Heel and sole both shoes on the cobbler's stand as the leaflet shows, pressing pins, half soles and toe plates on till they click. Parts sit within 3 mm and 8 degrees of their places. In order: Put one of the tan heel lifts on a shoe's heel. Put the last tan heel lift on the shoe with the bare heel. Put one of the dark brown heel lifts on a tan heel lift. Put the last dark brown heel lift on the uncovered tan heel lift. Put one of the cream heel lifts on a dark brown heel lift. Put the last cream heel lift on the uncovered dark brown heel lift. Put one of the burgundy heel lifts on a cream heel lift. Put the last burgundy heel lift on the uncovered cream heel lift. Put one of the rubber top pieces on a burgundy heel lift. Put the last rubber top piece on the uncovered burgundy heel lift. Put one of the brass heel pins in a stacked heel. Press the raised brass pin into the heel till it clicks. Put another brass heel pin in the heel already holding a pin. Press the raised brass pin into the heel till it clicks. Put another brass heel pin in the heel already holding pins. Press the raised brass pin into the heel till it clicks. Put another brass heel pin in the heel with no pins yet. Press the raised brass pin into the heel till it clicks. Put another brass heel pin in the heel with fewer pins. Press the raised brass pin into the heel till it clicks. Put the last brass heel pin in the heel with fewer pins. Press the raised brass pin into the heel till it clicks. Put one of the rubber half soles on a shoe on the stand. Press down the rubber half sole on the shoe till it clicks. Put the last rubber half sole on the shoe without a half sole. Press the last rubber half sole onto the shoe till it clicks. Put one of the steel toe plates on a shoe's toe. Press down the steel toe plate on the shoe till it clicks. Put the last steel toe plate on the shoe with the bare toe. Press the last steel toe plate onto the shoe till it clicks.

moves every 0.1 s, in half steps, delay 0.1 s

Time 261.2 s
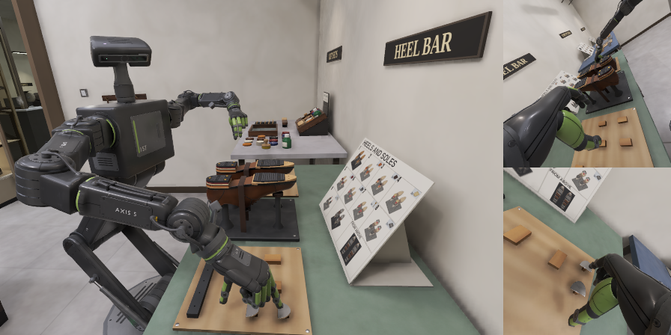C519 R496610357499600499599501487068t515490623i515602625m506544575r490540566l478539560e399543371 L481563550509594467476534591066t515494624i524412626m507413626r490459566l478461559e411529628

R499506502t500516498i500488501
R499512502t500512493i500492498e504500501
R499518502t500511486i500492489
R498520499t501510485i501489482
R498520499t501511490i501490485
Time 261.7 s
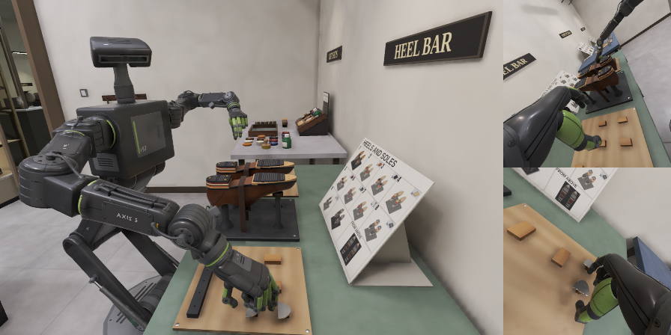C519 R496614357499600499600501490034t516514611i515581615m506544575r490540566l478539560e401545371 L481563550509594467477534591066t515494624i524412626m507413626r490459566l478461559e411529628

R498518499t500505495i501492492
R499510502t500504498i500497498
R499506502t500500499
Rt500503499i500498499m500500498r500500498l500500498
Rt500501500i500498500m500500499r499500500l501500500
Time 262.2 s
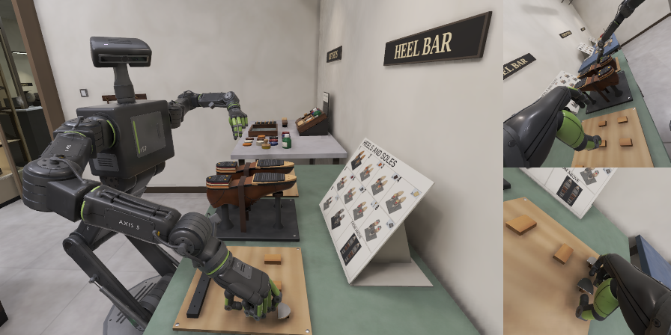C519 R496617357499600500600501490024t516520606i516574607m506544574r490541566l478539559e401546372 L481563550509594467476534591066t515494624i524412626m507413626r490459566l478461559e411529628

Ri500498500l501500500
Ri500500501m500500501r500500501l500500501
Rt500501500i500498500m501500500l500500499
Rt501509500i501490500l500499500
Rt501504501i500499500l501500500
Rt500503499i500498499m500500499r500500499l500500499
Rt501506500i501495500m499500501r500500501l500500501
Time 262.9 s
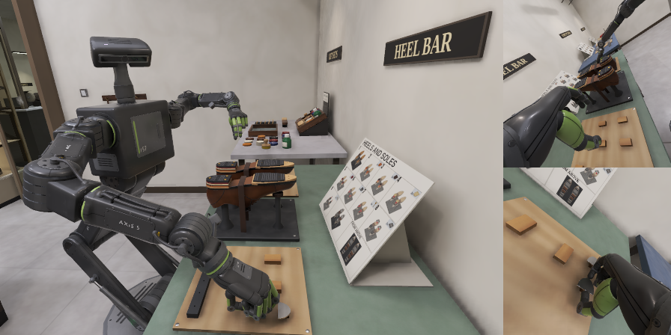C519 R496617357499600500600501490015t517526607i517568608m507544574r490540566l479539559e401546372 L481563550509594467477534591066t515494624i524412626m507413626r490459566l478461559e411529628

Ri501496500r500500501l500500501
Rt500502500i500496500
Rt500498499i500499499r500500499
Rt500500498i500496498m500500498r500500498l500500498
Rt501503498i501495498m500500497r500500497l501500497
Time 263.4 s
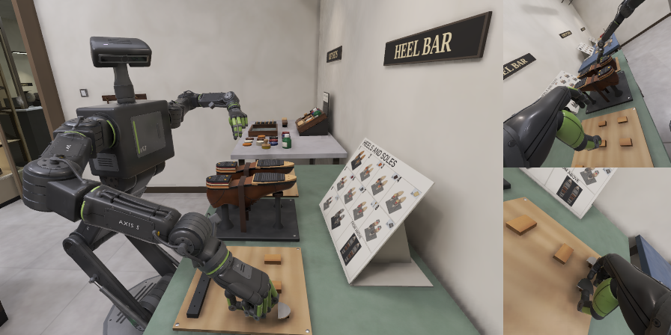C519 R496617357499600500600501490011t517528606i518565607m506543574r490540566l479539560e401546371 L481563550509594467477534591066t515494624i524412626m507413626r490459566l478461559e411529628

Rt500502499i500497499m500500497r500500497
Rt501504499i501495499m500500497r500500497l501500497
Rt500505498i501494498m500500497r500500497
Rm500500497r500500497l500500498
Rm500500497r500500497l500500498
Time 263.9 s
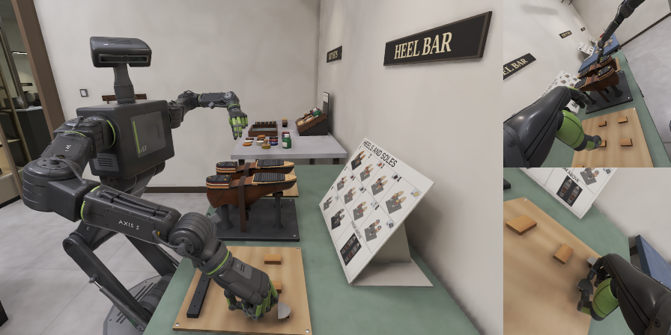C519 R496617357499600500600501490011t517528606i518565607m506544569r490540561l479539555e401546371 L481563550509594467477534591066t515494624i524412626m507413626r490459566l478461559e411529628

hold
Rm500500497r500501497l500501498
R500494500
R497484500m500500497l500501498
R500468503m500501498r499501499
R502452507
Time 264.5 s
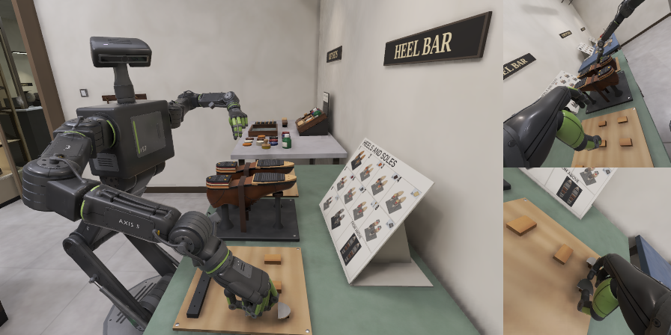C519 R496616357499600500600501490011t517528607i518565607m506544565r490541557l479540552e401546371 L481563550509594467476534591066t515494624i524412626m507413626r490459566l478461559e411529628

R506444521
R514442543m500501499r500501499l500501499
R521442562e512464502
R528442576
R530440580
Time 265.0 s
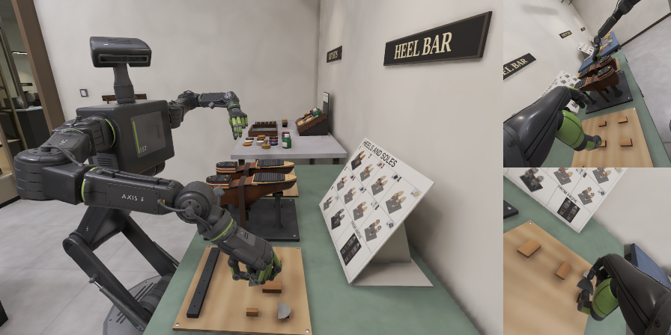C519 R499602366500600500600500490011t517528607i518565607m506545563r490542556l478541551e401539371 L481563550509594467477534591066t515494624i524412626m507413626r490459566l478461559e411529628

R530442582
R530440582
R530442582
R530442582e540468523
R529442584e541466526
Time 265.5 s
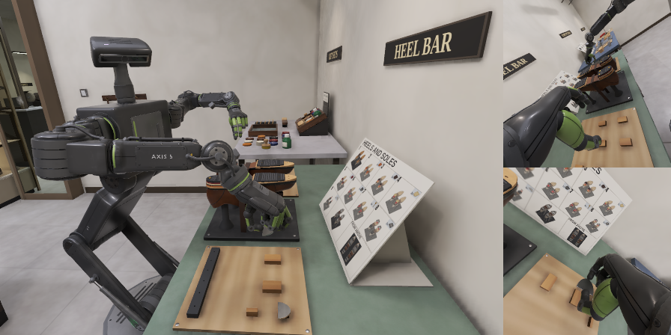C519 R508587388500600499600500490011t517528607i518565607m506545562r490542556l478541551e409532375 L481563550509594467476534591066t515494624i524412626m507413626r490459566l478461559e411529628

R527444583e541468529
R529446584e544470534
R530452585e548472540
R534462588e551478545
R534476591e554484550
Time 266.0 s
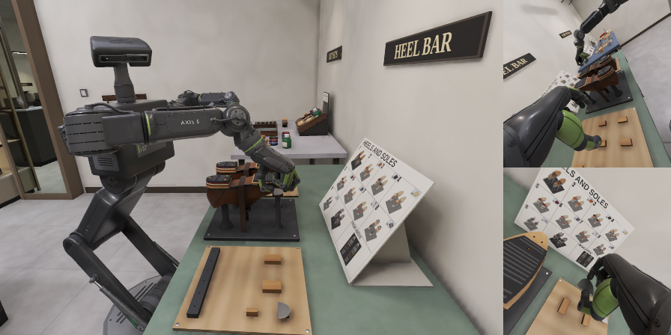C519 R516573411499600499600501490011t517528607i518565607m506545562r490542556l478541551e421523384 L481563550509594467476534591066t515494624i524412626m507413626r490459566l478461559e411529628

R534488593e553488555
R532496589e549490557
R526500579
R518502559
R511506537
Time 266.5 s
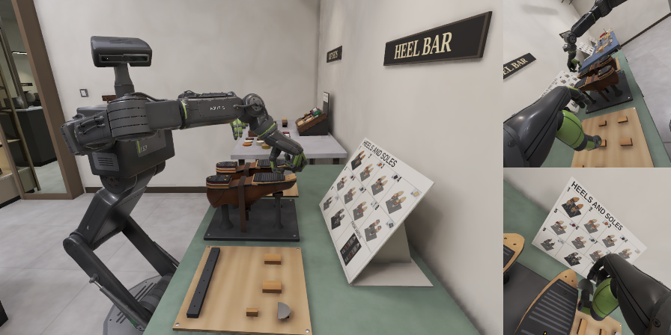C519 R526570437499600499600501490011t517528607i518565608m506545562r490542556l478541551e437520400 L481563551509594467476534591066t515494624i524412626m507413626r490459566l478461559e411529628

R505510519
R501514508
R498512499501500498500
hold
hold
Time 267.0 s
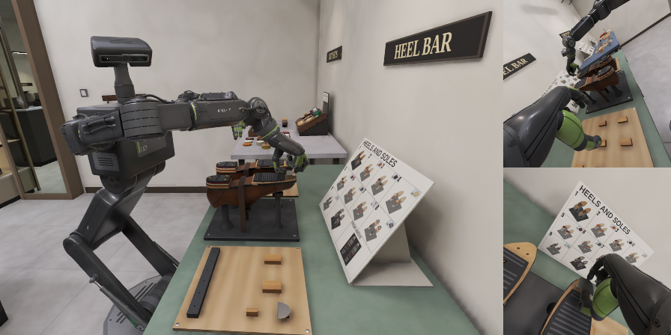C519 R528573441500600500600500490011t517528607i518565608m506545562r490542556l478541551e438522402 L481563551509594467477534591066t515494624i524412626m507413626r490459566l478461559e411529628

R497496500
hold
hold
hold
R498498496
hold
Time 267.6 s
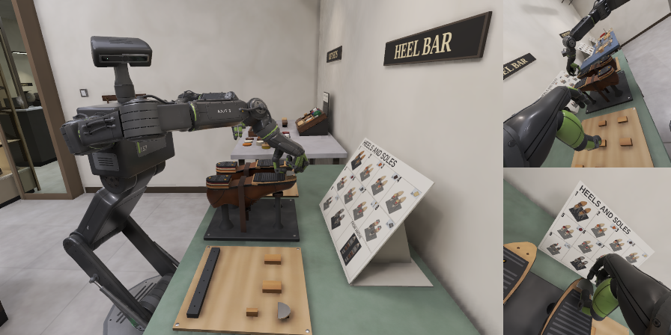C519 R528573442500600500600500490011t517528607i518565608m506545562r490542556l478541551e438522402 L481563551509594467476534591066t515494624i524412626m507413626r490459566l478461559e411529628

hold
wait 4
R496498499503502503500
R494500501505504504500
R496504502503504503500
R497506500
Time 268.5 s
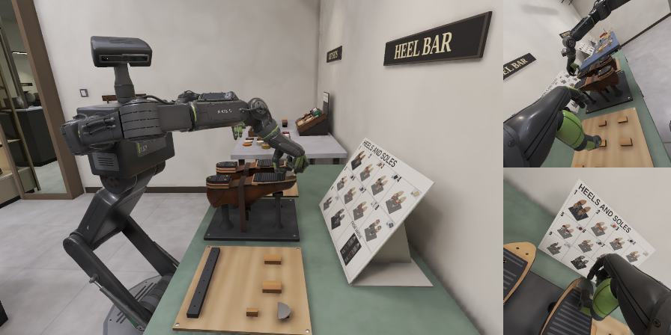C519 R527574441498600502599502489011t517528607i518565608m506545562r490542556l478541551e438522402 L481563551509594467476534591066t515494624i524412626m507413626r490459566l478461559e411529628

R498506499
R498504499
hold
R496498499
hold
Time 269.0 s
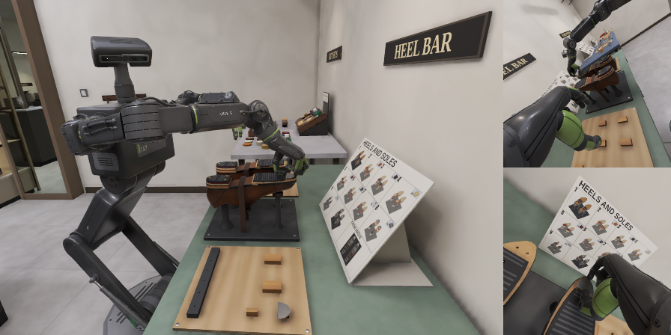C519 R527575442498600502599503488011t517528607i518565608m506545562r490542556l478541551e439523402 L481563551509594467476534591066t515494624i524412626m507413626r490459566l478461559e411529628

hold
Rt501504498i501495498r500501500
R498498499t500501500i500498500r500501500
Rt500499500i500501500r500499500
Rt499496500i499503500r500499500
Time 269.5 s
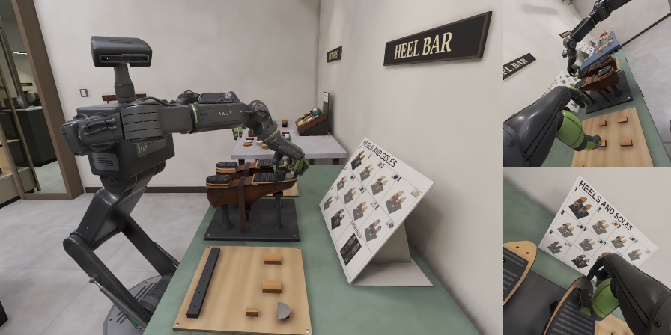C519 R527575442498600502599502488012t517528607i518565608m506545562r490543556l478541551e438523402 L481563551509594467476534591066t515494624i524412626m507413626r490459566l478461559e411529628

Rt499494501i499506500
Rt499494500i499507500m500499505r500499504l501498502
Rm500498507l501498505
Rt500499499m500498507r500499507l500499504
Rm500500506l500499503
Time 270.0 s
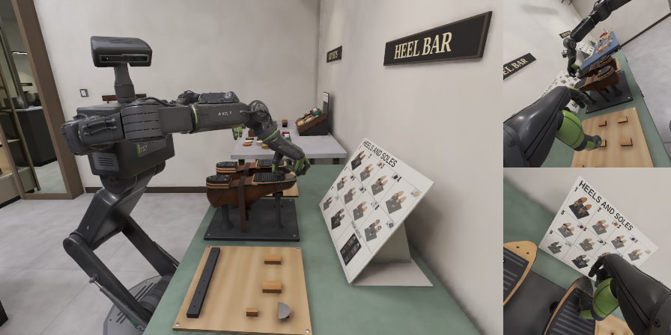C519 R527575442498600502599503488022t516521607i517573608m506543569r490541561l479539555e438523402 L481563551509594467476534591066t515494624i524412626m507413626r490459566l478461559e411529628

Rm500500505r500500504l500501503
Rr500500502l500500503
R497494497r500500502
R496492499l500500502
R493488499
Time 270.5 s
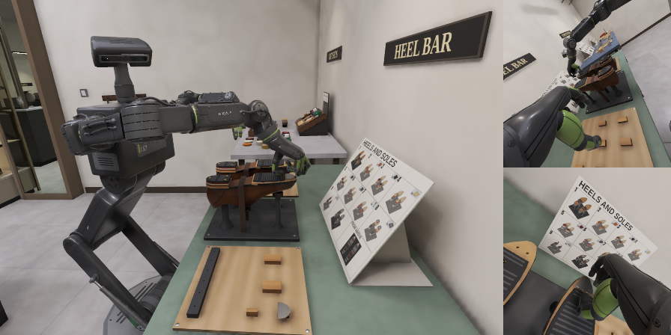C519 R527575442498600502599503488021t516522606i517573608m506543574r490540565l478539558e438523402 L481563551509594467476534591066t515494624i524412626m507413626r490459566l478461559e411529628

R487486500l501500501
R469488500499498507500
R455496501497494513500
R466500500497496510500e494488495
R486500498499498504500
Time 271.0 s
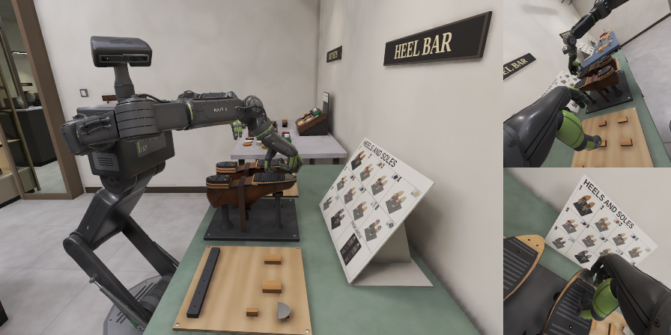C519 R520573442492600500599508490021t516522606i517573608m506543574r490541566l479539559e436520400 L481563551509594467477534591066t515494624i524412626m507413626r490459566l478461559e411529628

hold
hold
R500500500
R500506500
R498510499
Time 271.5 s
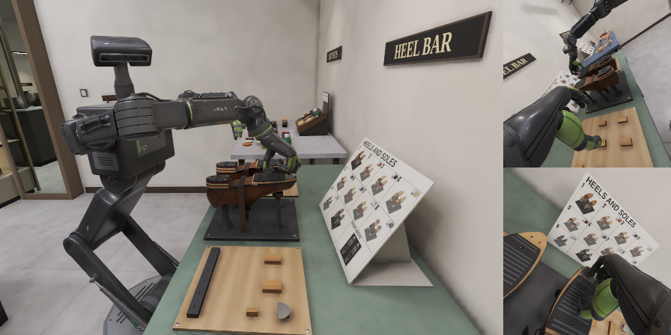C519 R520574442491600500599509491021t516522606i517573608m506543574r490541566l479539559e436520400 L481563551509594467476534591066t515494624i524412626m507413626r490459566l478461559e411529628

R497512497
R496512499
R496512499
R496512499
hold
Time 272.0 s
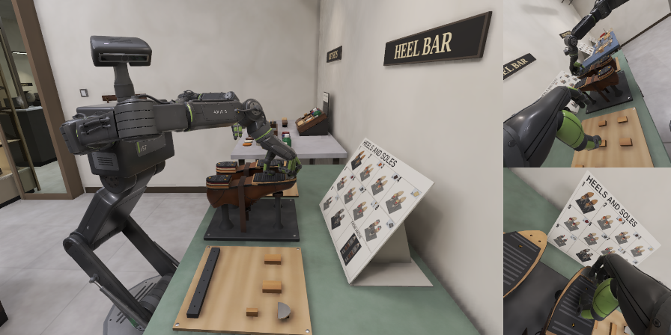C519 R520575442492600500599508491021t516522606i517572606m506543574r490541566l479539559e436522400 L481563551509594467477534591066t515494624i524412626m507413626r490459566l478461559e411529628

hold
R496492499t500499500i499501502
R495478496i499501503
R497472479
R493476458i500500499
R489484431500502497500e470492467
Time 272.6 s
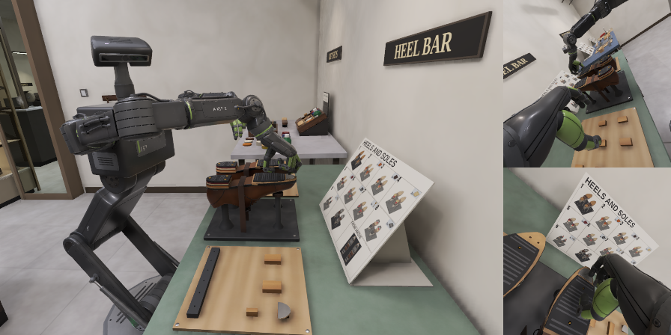C519 R520572439491600500599509491023t516521606i516573609m506543574r490541566l479539559e435520398 L481563551509594467476534591066t515494624i524412626m507413626r490459566l478461559e411529628

R487490409
R488500396500502497500
R487510393500502497500
R489526397500500497500
R488540402500500497500e464526465
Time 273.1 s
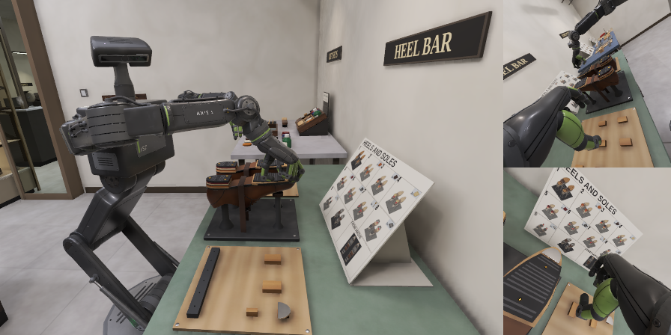C519 R518572414494600500599506489023t516521606i516573607m506543574r490541566l479539559e424524386 L481563550509594467476534591066t515494624i524412626m507413626r490459566l478461559e411529628

R487550406500502497500e466528469
R487554409500502497500e472532474
R489558410500502497500e478538479
R487560409500502497500e478536482
R489558410498502496500e483536486
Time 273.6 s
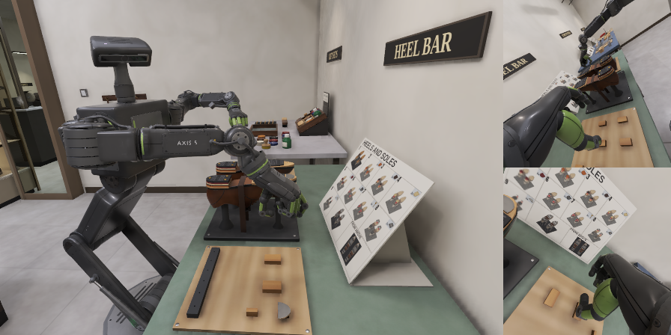C519 R515587389496600500599504488023t516521606i516573607m506543574r490541566l479539559e417533379 L481563550509594467476534591066t515494624i524412626m507413626r490459566l478461559e411529628

R489558410e488536490
R491556411501500496500e495538496
R489556413501500496500
R490552419498502496500
R491550427
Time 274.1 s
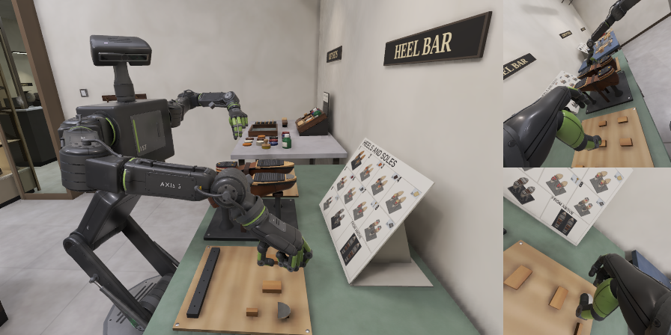C519 R513603365499600500599501487023t516521606i516573607m506543574r490541566l479539559e416543379 L481563550509594467477534591066t515494624i524412626m507413626r490459566l478461559e411528628

R494542451
R496536476
R499526492
R497516497
R497508500
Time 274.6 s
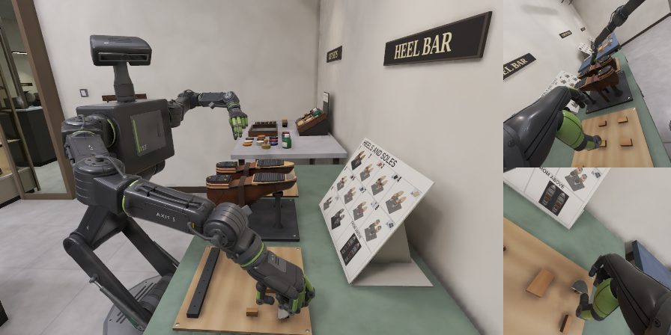C519 R512613355499600500599501487023t516521606i516573607m506543574r490541566l479539559e419550382 L481563550509594467476534591066t515494624i524412626m507413626r490459566l478461559e411528628

hold
hold
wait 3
R500498503
hold
hold
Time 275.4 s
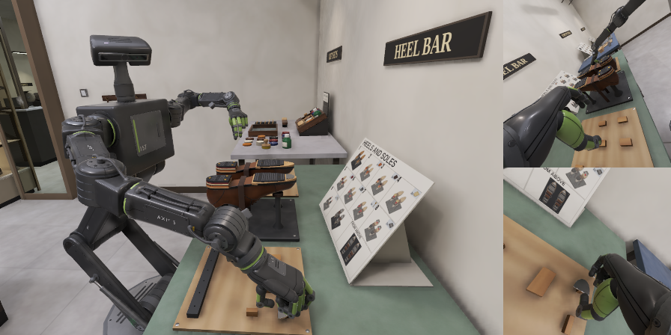C519 R512614355499600499599501487023t516521606i516573607m506543574r490541566l479539559e419550382 L481563550509594467476534591066t515494624i524412626m507413626r490459566l478461559e411528628

hold
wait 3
R497500500501496498500
R497506500501492498500
R496510502
R497510500
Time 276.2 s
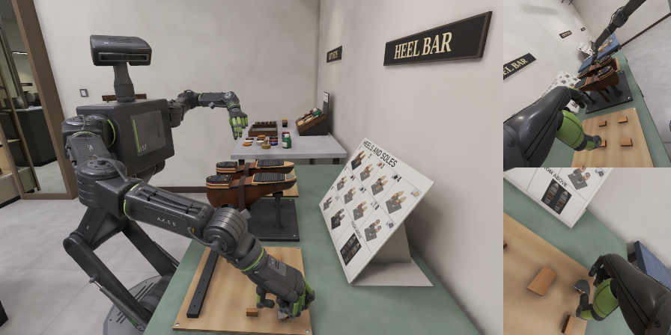C519 R513615356500600500599500490023t516521606i516573607m506543574r490541566l479539559e419551382 L481563550509594467477534591066t515494624i524412626m507413626r490459566l478461559e411528628

R497506500
R499504502
hold
hold
hold
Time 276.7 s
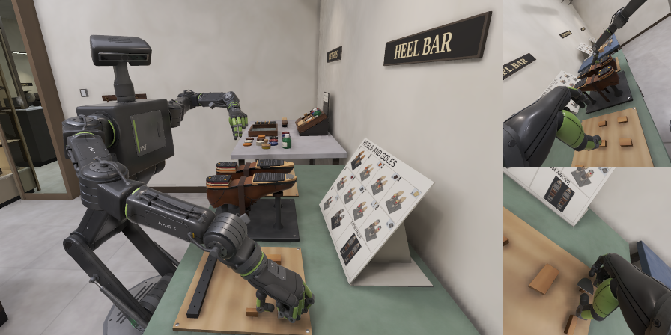C519 R512617356500600500600500490023t516521606i516573607m506543574r490541566l479539559e419552383 L481563550509594467477534591066t515494624i524412626m507413626r490459566l478461559e411528628

Rt501512500i501488500
Rt500502500i500498500
Rt500502500i500497500
Rt500503500i500499500
Rt500499499i501495499m500500499r500500499l500500499
Rt501501500i501496500m500501500r500499500l500499500
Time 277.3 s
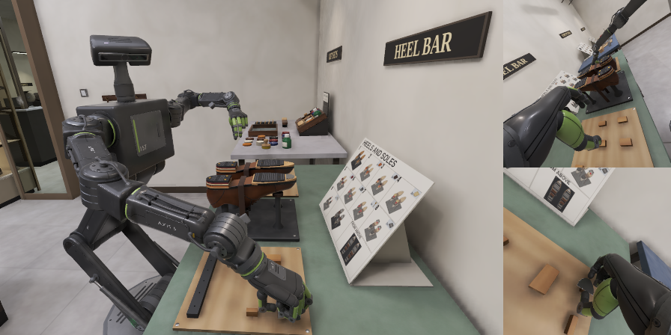C519 R512617356500600500600500490014t517526607i517568608m506543574r490541566l479539559e419552383 L481563550509594467476534591066t515494624i524412626m507413626r490459566l478461559e411528628

Rt501503500i501496500m500500501
Rt501503500m500500501r500500501l500500501
Rt500500499i499500500
Rt500501499i500497499m500500499r500501499l500501499
Rt500504498i500495497m500500497r500500497l501500497
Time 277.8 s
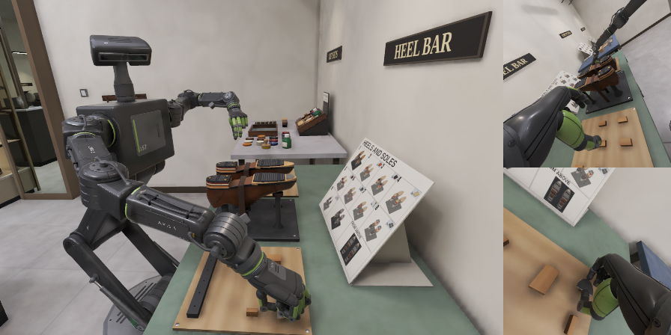C519 R512617356500600500600500490011t517527606i518564608m506543574r490540566l479539560e420552383 L481563550509594467477534591066t515494624i524412626m507413626r490459566l478461559e411528628

Ri501495498l501500497
Rt500506498i501494498m500500497r500500497
Rt500505498m500500497r500500497l500500497
Rm500500497r500500497
Rm500500497r500500497l500501498
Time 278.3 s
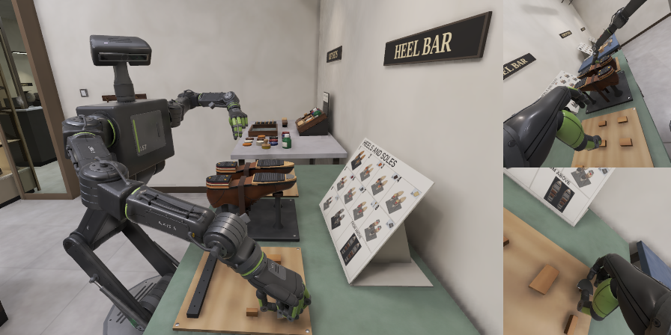C519 R512617356500600500600500490011t517528607i518564608m506543569r490540562l479539555e420552383 L481563550509594467476534591066t515494624i524412626m507413626r490459566l478461559e411528628

Rm500500497r500500497l500501498
R498494499
R498484499i501493497m500500497r500501498l500501498
R499466502
R498448509
